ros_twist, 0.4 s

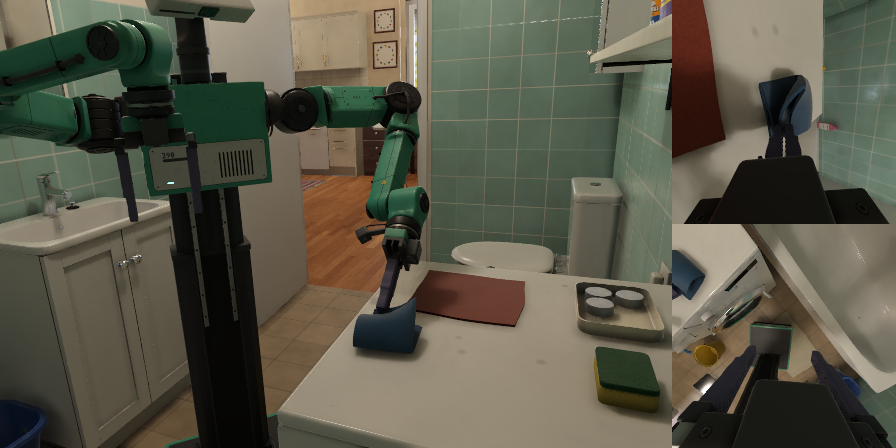R 373 -102 1090, 0 0 -100, 0 -100 0, 80. L 435 226 886, 58 -57 -59, 42 -42 81, 3. Camera 1126 -115 1256, -90 34 -27, 37 93 -5

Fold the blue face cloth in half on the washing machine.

right_twist: {linear: {x: 0.001, y: -0.001, z: 0.000}, angular: {x: 0.00, y: 0.00, z: 0.00}}
right_gripper: {position: 0.080}
left_twist: {linear: {x: 0.000, y: 0.000, z: 0.000}, angular: {x: 0.00, y: 0.00, z: 0.00}}
left_gripper: {position: 0.000}
